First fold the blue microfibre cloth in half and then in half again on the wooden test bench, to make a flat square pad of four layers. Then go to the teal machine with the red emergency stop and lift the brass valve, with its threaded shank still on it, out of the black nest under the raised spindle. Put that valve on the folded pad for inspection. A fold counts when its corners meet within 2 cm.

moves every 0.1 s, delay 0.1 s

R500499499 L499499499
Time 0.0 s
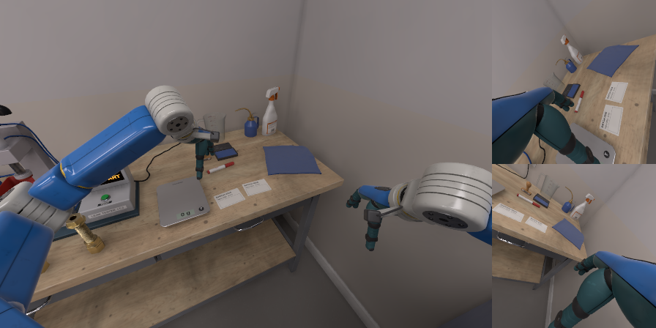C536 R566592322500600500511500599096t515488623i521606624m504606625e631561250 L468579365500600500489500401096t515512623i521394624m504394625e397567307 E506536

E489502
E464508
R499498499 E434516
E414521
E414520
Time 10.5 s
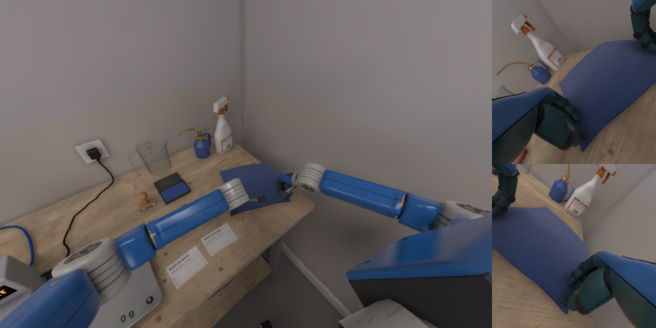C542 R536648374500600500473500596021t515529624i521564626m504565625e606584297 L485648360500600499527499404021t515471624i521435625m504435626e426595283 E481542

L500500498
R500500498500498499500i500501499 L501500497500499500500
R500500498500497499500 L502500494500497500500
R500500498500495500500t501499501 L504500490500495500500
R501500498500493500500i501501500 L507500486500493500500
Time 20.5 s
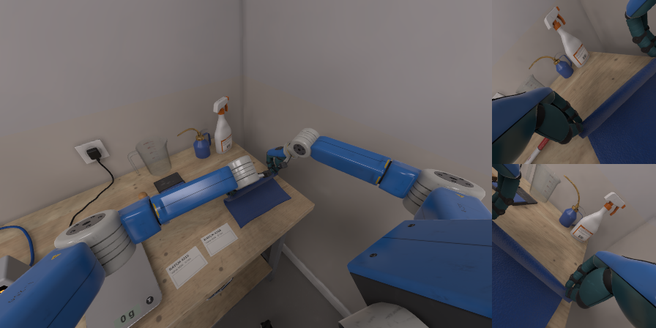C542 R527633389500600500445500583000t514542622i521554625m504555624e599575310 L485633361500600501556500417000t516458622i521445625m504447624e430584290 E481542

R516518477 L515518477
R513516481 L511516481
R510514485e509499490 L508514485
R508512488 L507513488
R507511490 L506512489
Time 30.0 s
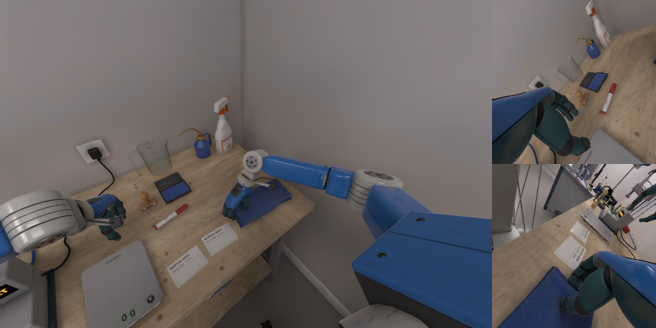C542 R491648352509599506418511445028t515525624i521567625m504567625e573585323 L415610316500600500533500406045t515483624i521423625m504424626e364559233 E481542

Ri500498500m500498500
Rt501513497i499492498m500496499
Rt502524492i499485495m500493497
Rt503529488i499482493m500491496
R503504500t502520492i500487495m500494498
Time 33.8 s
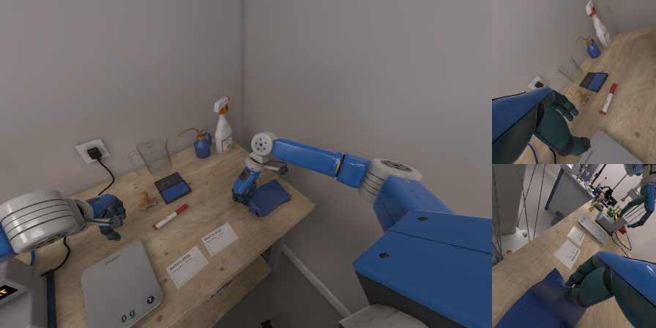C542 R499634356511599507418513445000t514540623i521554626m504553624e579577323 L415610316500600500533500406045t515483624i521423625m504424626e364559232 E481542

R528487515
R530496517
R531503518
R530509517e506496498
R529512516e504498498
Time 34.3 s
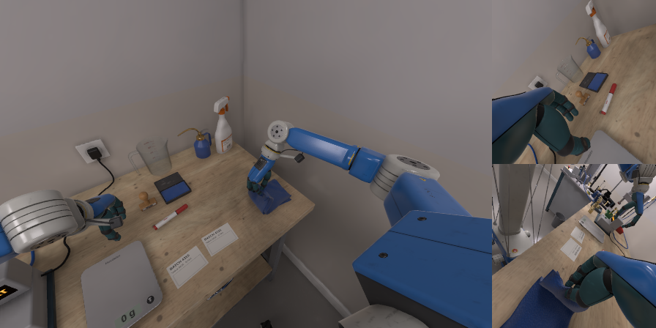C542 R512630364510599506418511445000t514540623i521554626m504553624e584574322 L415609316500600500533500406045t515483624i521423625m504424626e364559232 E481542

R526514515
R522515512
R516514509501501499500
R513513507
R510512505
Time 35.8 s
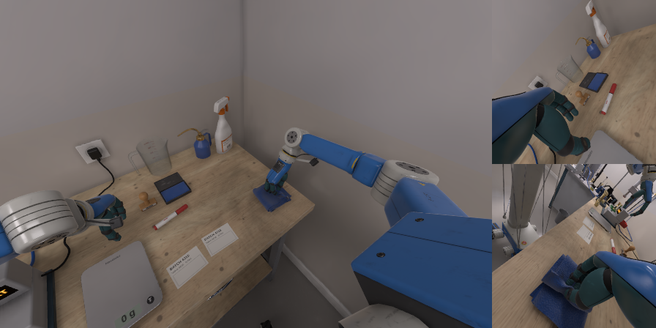C542 R528643374511599507417513445007t515537623i522559625m504560624e585577321 L415610316500600500533500406045t515483624i521423625m504424626e364559232 E481542

Rt500493500i500505500m500504500
hold
Rt500501500i500498500m500499500
R500498499t500502500i501500500m500501500
R500497499t500506500i500498500m500499500
Rt500510498i500496499m500498499
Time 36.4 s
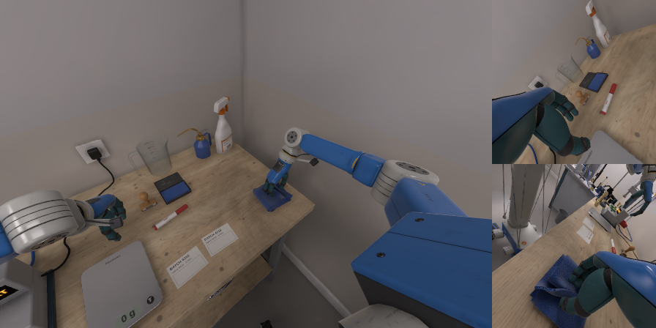C542 R528643374511599507417513445031t515524624i521570625m504570625e585577321 L415610316500600500533500406045t515483624i521423625m504424626e364559232 E481542

Rt501511498i499494499m500497500
R500498498t500507499m500497500
R500497499t500501500i500499500m500499500
R500497499t499498501m500499500
Rt500497501
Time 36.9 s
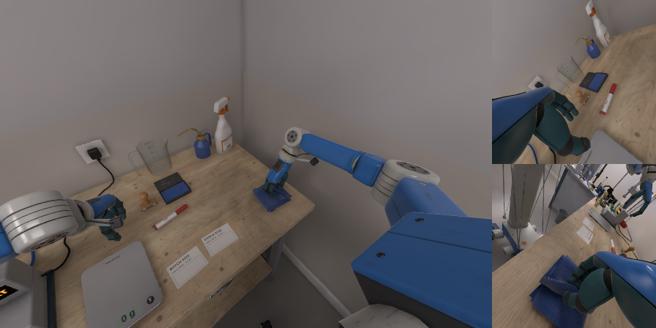C542 R528642374511599507417513445017t516534623i521564624m504567625e585577321 L415610316500600500533500406045t515483624i521423625m504424626e364559232 E481542

Rt500497501
R500497499i500501501
R501494499t500498501
R502490500
R503485501
R504480502
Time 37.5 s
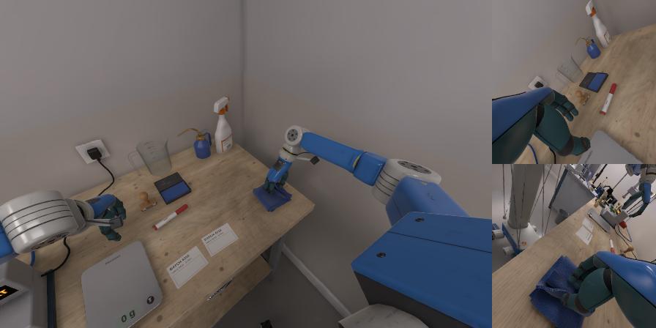C542 R529641374511599507417513445021t515530624i521566625m504566625e585576321 L415610316500600500533500406045t515483624i521423625m504424626e364559232 E481542

R504480501500503501500t500496500i500503500m500503501
R502482500500506501500t500489500i500509500m500508501
R500488499500512501500t500485500i500512500m500512500
R497493498500516501500i500510500m500510500
R496497496500519502500
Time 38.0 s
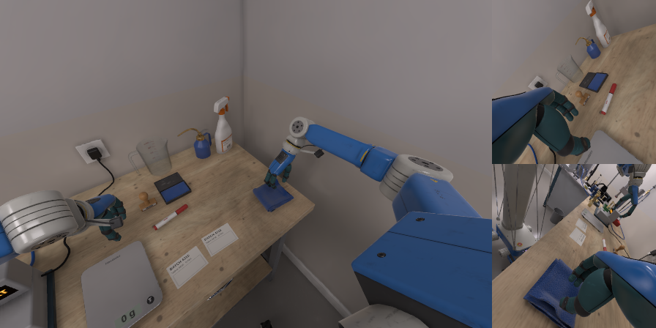C542 R530633375510599506413512452038t515521624i521574625m504574626e589573320 L415610316500600500533500406045t515483624i521423625m504424626e364559232 E481542

R495497496501520502500e515496491
R495497497501521502500
R495497497501521502500
R495498496500521502500
R494498496500520502500
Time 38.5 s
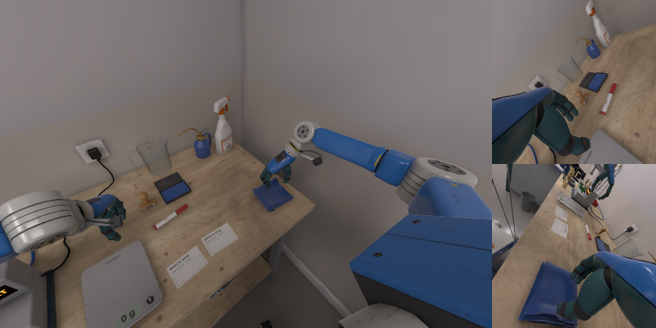C542 R527632374509600503402510485050t515515624i521579625m504579625e596571315 L415610316500600500533500406045t515483624i521423625m504424626e363559232 E481542

R495497496501520502500
R495497496501521502500
R495497496501521502500
R495498496500520502500
R495497496500520502500
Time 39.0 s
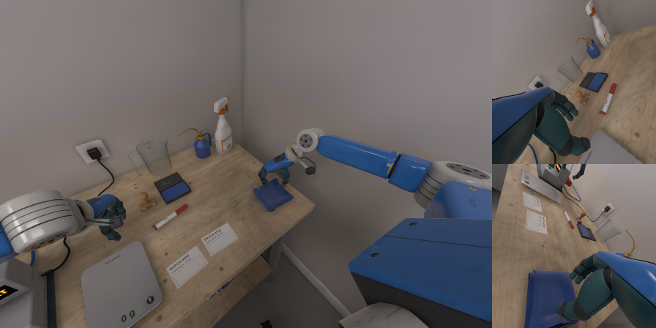C542 R524631373507600501402507521050t515515624i521579625m504579625e601570311 L415610316500600500533500406045t515483624i521423625m504424626e363559232 E481542

R495497496500521502500
R494498496501521502500
R495498496501521502500
R495497496501520502500
R495497496500520502500
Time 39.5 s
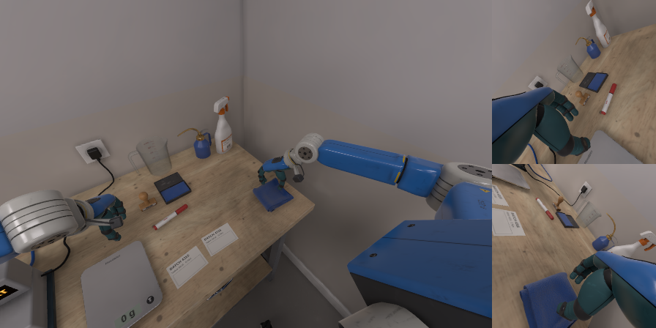C542 R522631371504600500415503553050t515515624i521579625m504579625e604568308 L415610316500600500533500406045t515483624i521423625m504424626e363559232 E481542

R495498496500521502500
R494498496500521501500
R494497496500520501500
R495497497501519501500
R497498497501515501500
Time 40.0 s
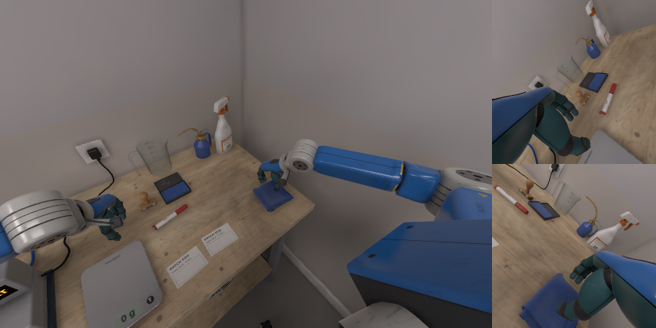C542 R519630370501600499439501579050t515515624i521579625m504579625e604571308 L415610316500600500533500406045t515483624i521423625m504424626e363559232 E481542

R498498498501510501500
R499498499
hold
hold
hold
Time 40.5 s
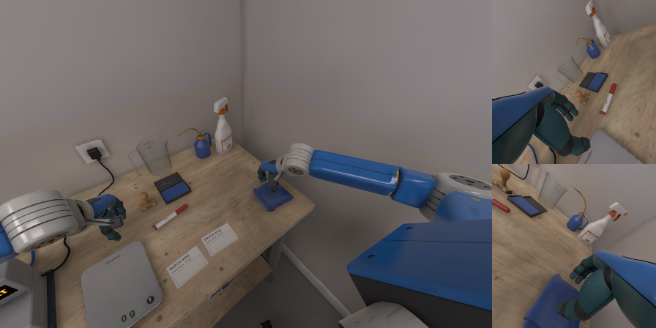C542 R518630370500600500452500588050t515515624i521579625m504579625e603574308 L415610316500600500533500406045t515483624i521423625m504424626e364559232 E481542

hold
R500498498
R499498498
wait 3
R500506499
R501515499
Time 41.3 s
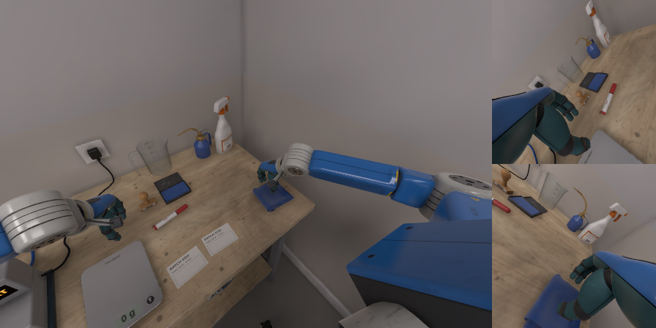C542 R518630369500600500451500587050t515515624i521579625m504579625e603574308 L415610316500600500533500406045t515483624i521423625m504424626e364559232 E481542

R501525499499500500500e496510499
R501530499
R500528499
R500522498
R500514499
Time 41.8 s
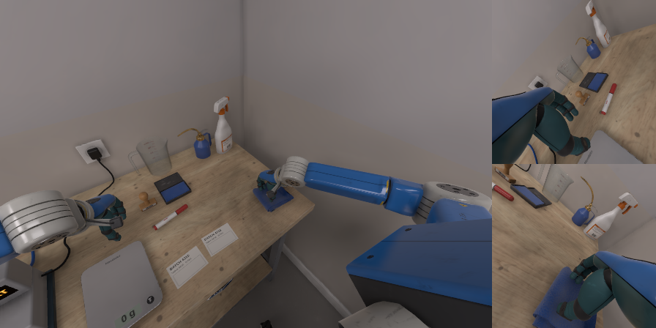C542 R518643369500600499451501587050t515515624i521579625m504579625e601579307 L415610316500600500533500406045t515483624i521423625m504424626e364559232 E481542

R501510499
hold
hold
R501495499
R501489499
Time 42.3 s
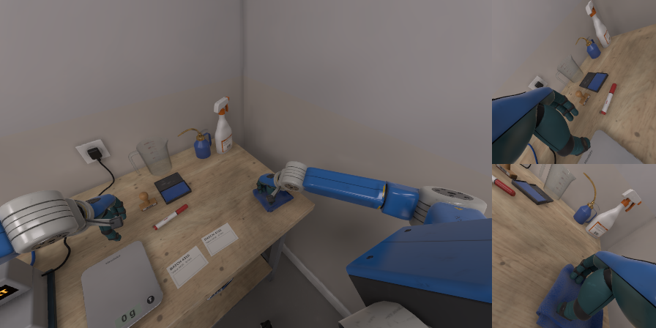C542 R518646370500600500451500587050t515515624i521579625m504579625e601582306 L415610316500600500533500406045t515483624i521423625m504424626e364559233 E481542

R500478499
R499468498
R495462494
R491460488500499500500
R483458480500498501500
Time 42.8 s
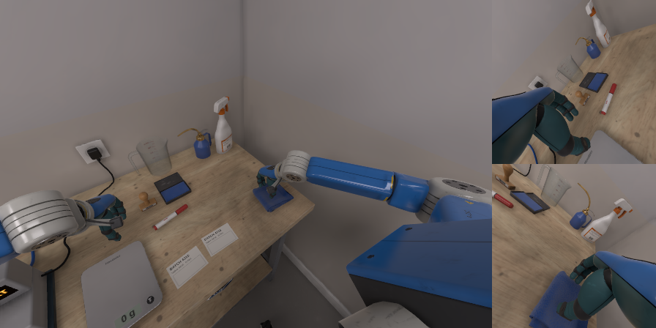C542 R517634368500600500451500587050t515515624i521579625m504579625e602577307 L415610316500600500533500406045t515483624i521423625m504424626e363559232 E481542

R479458474500497500500
R475456470500496500500e492486513
R475458470500496500500
R475458470499497500500
R477462472499497500500
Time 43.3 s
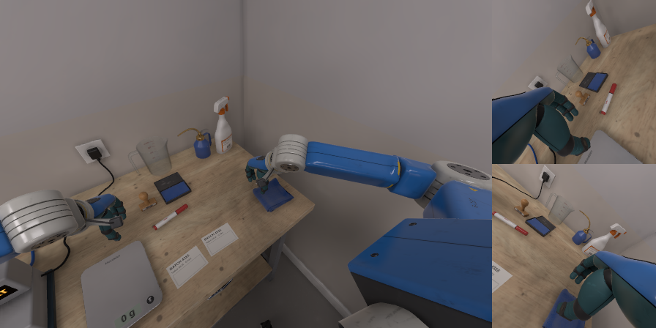C542 R506613355500600500447500585050t515515624i521579625m504579625e601570312 L415610316500600500533500406045t515483624i521423625m504424626e364559232 E481542

R482470478
R488480485500498500500
R494489492
hold
hold
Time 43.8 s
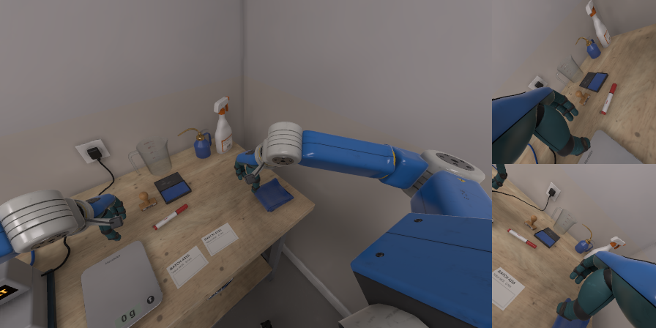C542 R499602348500600500444500583050t515515624i521579625m504579625e596567317 L415610316500600500533500406045t515483624i521423625m504424626e364559233 E481542

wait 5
E505499
E522496
E547491
E577485
E605480
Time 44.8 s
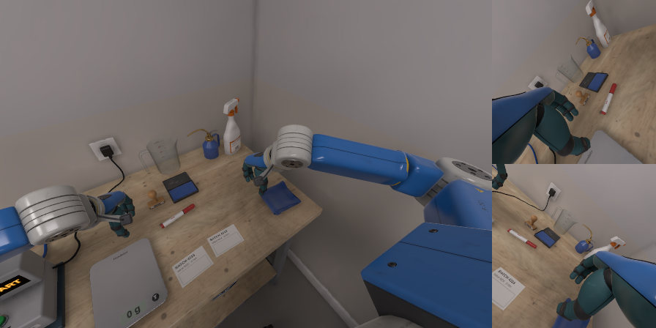C541 R508603347500600499451500587050t515515624i521579625m504579625e602568309 L422610322500600500525500403045t515483624i521423625m504424626e364559243 E485541

E630475
E649472
L500499499501500500500 E662470
E667469
E667468
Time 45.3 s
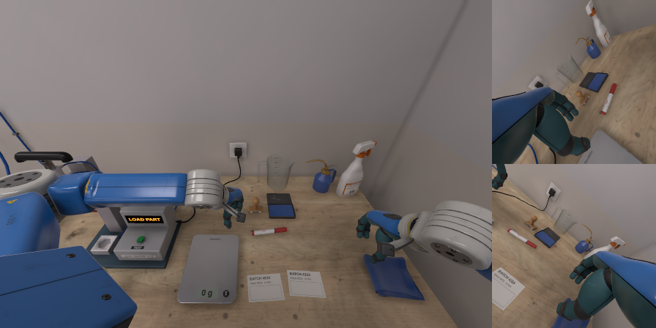C534 R581606311500600500518500598050t515515624i521579625m504579625e629571222 L499613347500600500458500409045t515483624i521423625m504424626e403562323 E525533

E658470
L499498499 E642473
E621477
E595482
E565488
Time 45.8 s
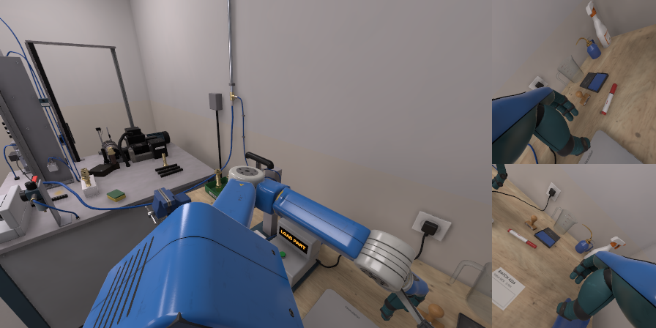C525 R616609221499600500585500553050t515515624i521579625m504579625e582574125 L587616306500600500404500470045t515483624i521423625m504424626e505566360 E573524

hold
hold
hold
hold
hold
